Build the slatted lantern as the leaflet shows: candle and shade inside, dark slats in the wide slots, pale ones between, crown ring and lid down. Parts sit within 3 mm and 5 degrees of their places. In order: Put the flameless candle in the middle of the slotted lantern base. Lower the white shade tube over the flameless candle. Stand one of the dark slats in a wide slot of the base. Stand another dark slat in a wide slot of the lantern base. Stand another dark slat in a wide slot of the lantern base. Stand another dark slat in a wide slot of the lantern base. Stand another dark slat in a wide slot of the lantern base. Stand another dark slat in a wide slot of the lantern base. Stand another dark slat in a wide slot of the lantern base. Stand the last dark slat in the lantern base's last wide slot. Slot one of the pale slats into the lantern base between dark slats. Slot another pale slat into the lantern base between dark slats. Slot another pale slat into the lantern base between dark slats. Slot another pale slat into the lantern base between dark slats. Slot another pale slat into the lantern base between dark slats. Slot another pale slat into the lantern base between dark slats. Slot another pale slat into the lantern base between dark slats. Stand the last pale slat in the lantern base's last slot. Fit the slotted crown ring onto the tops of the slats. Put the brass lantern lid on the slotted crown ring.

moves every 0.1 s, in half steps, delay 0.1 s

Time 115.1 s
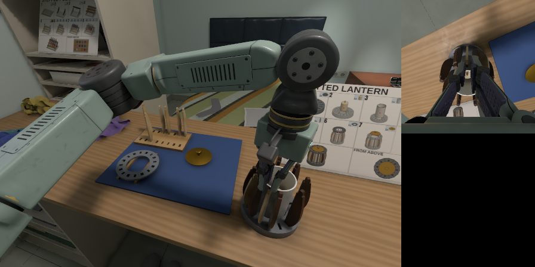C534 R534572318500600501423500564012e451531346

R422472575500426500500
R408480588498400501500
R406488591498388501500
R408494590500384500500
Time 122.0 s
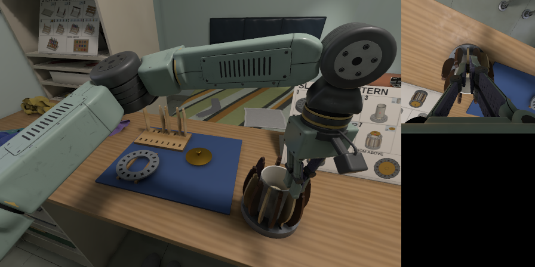C534 R546572314500600500400500492005e462527341

R502514499
R502518499
R500522500
R500526500
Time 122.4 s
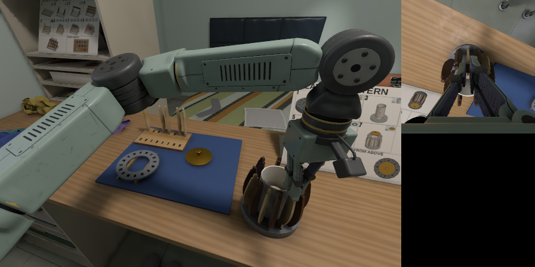C534 R547574313500600500400500492005e462528341

R500530500
R500520500
hold
hold
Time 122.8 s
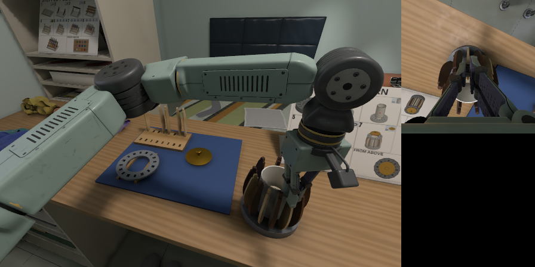C534 R547579313500600500400500493005e462530342

R500502500500500500514
R500502500500500500503
hold
hold
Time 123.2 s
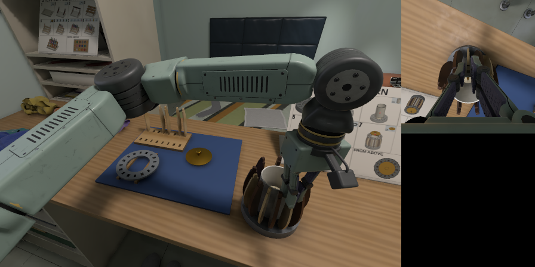C534 R547579313500600500400500493009e462530342

hold
hold
hold
R500482500
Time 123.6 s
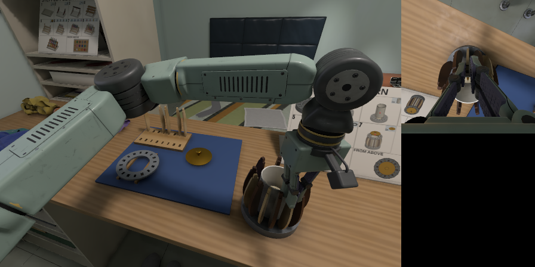C534 R547579313500600500400500493008e462530342

R499464503500500500504
R491456512
R481464526
R464472555500496500500
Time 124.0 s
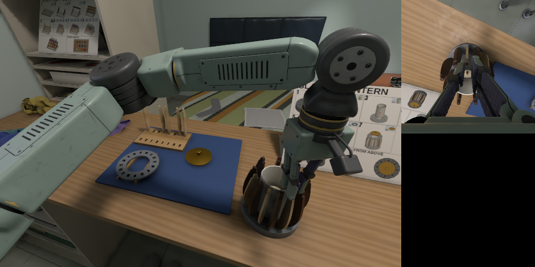C534 R545572315500600500400500493012e461527341

R448478579500486500500
R437484596500458500500
R432492603500430500500
R430496607500410500500
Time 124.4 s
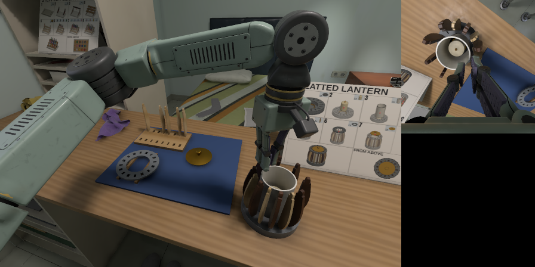C534 R534568332500600500404500472012e449525345

R428500608500398500500
R431502604500396500500
R428502608500392500500
R431502609500394500500
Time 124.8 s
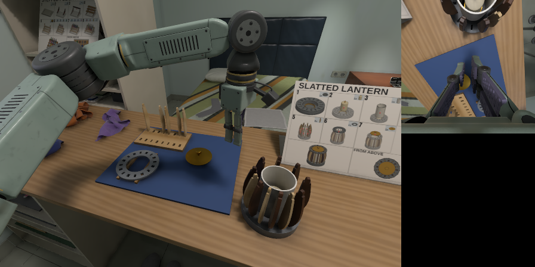C534 R519568355501600500448500415012e432523348

R433502608501396502500
R431502609501392502500
R432502606500396500500
R431506609500394500500
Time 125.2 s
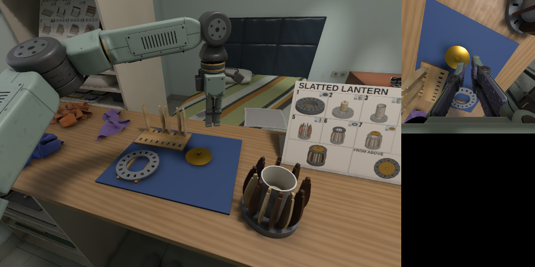C534 R505568378500600500523500403012e421521348

R433508608500396500500
R435510607501396502500
R435510604503404501500
R443510594503428501500
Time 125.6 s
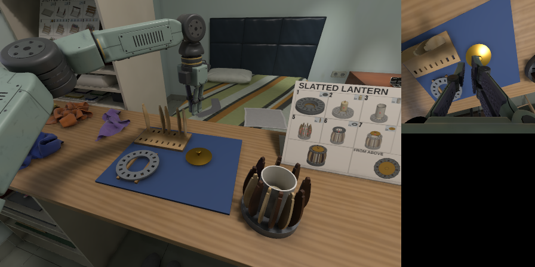C534 R490570400500600499584499445012e418521348

R451510580503454501500
R467510556501478502500
R478510537
R492506517
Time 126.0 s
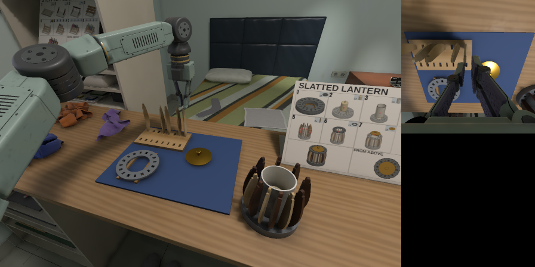C534 R481572415500600499596500473012e421524349

hold
R502500499502500499500
hold
hold
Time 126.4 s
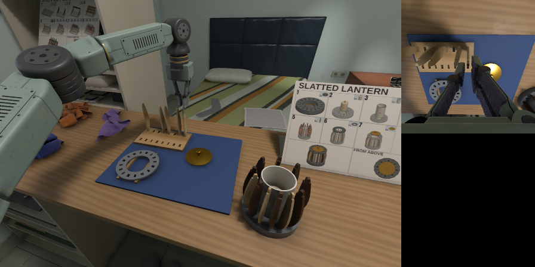C534 R480573417500600500596500473012e421525349

R500516500
R500530500
R500532500
R502522499500500500488
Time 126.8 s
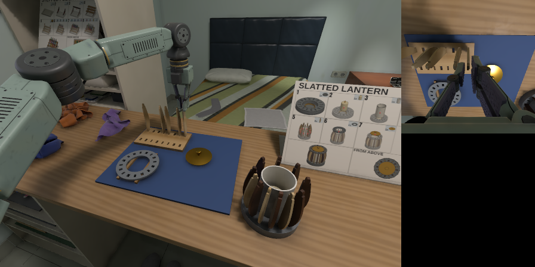C534 R480577417500600500596500473012e420526350

R500512500
R500506500
hold
hold
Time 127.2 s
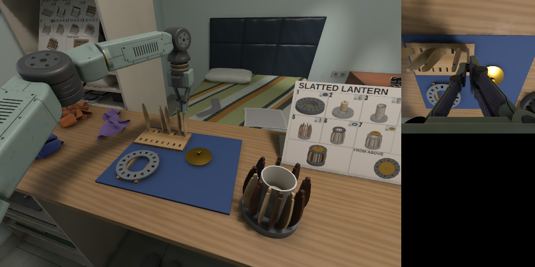C534 R480579417500600500596500473005e420527350

R500480500
R502458499
R510440486
R521436470
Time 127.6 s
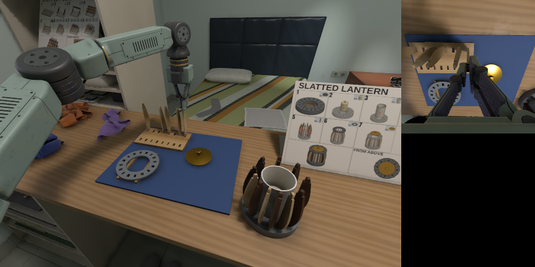C534 R480573416500600500596500473005e420525350

R539436445
R557434422
R567436407
R568444401498504501500
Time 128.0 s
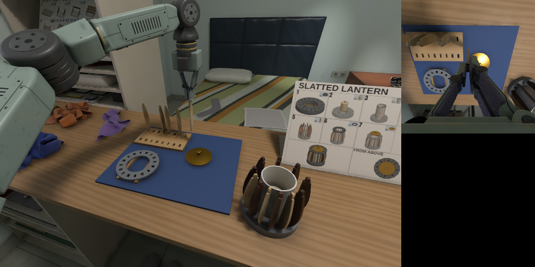C534 R490559403500600501596500473005e422517347

R568450397498518501500
R569452391497534499500
R569456391497548499500e527496495
R569458391500558500500e536508501
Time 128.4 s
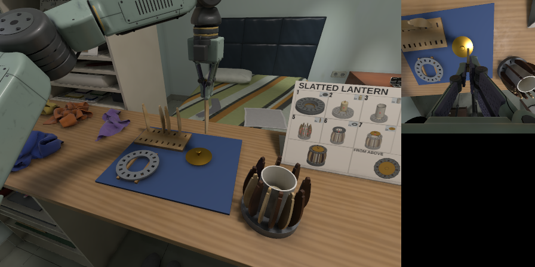C534 R504548381500600501590500457005e425510343

R571464390500564500500
R571466390498566501500
R574470392498566501500
R579474396498564501500
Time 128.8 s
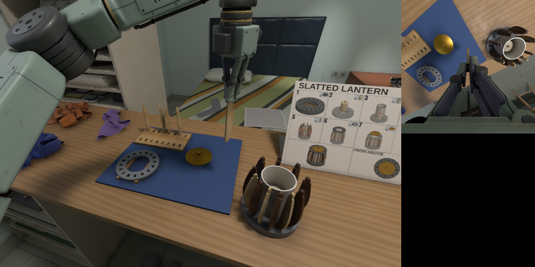C534 R521540355500600501556501417005e437509341

R588478398499564498500
R592482402499566498500
R596488405500566500500
R597496409500564500500
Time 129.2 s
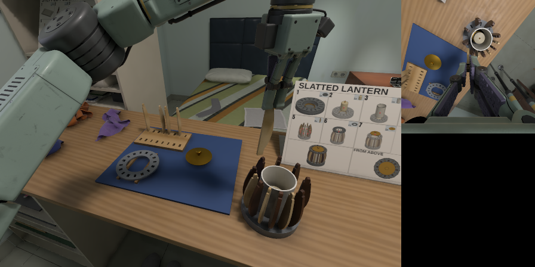C534 R538536337500600500517500402005e451509336

R594510416499562498500
R589522423499560498500
R569540441502550499500
R548554460501542497500
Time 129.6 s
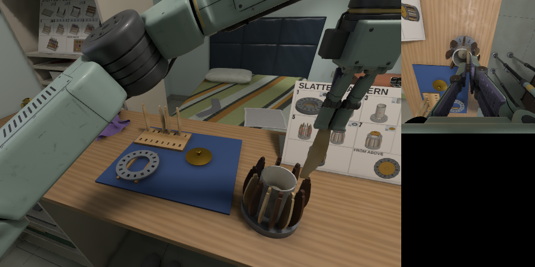C534 R557539320499600500473499404005e472511326

R523578481501544497500e505532516
R503596498499546498500e486538535
R488608507500540500500
R479602515498530501500
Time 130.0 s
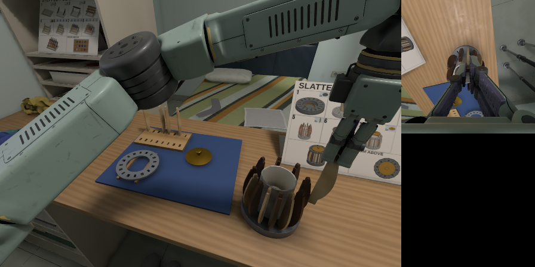C534 R561556316500600501444501417005e475518328

R479576515497518499500
R484550512
R492522505500502500500
hold
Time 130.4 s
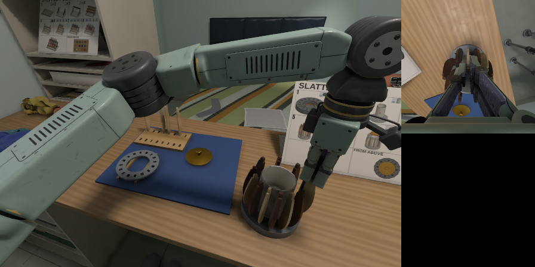C534 R557571319500600500435500424005e470526335

R500500500
hold
R500502500
R500506500
R501514502
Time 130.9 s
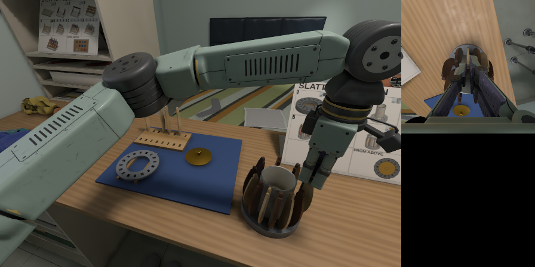C534 R557572319500600500435500424005e470526336

R501518502
R500522500
R499526498
R500530500
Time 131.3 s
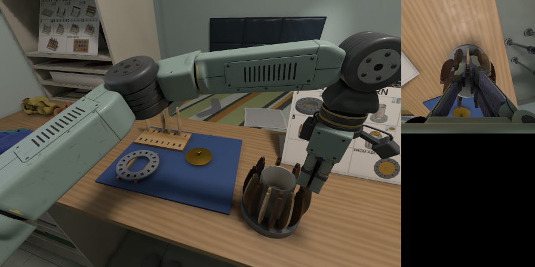C534 R557576319500600500435500424005e469528336

R500520500
hold
hold
R500502500500500500514
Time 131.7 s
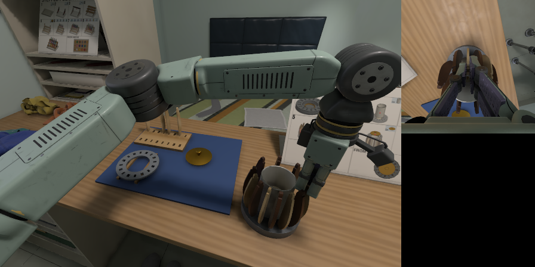C534 R557579319500600500435500424005e469530337

R500502500500500500503
hold
hold
hold
hold
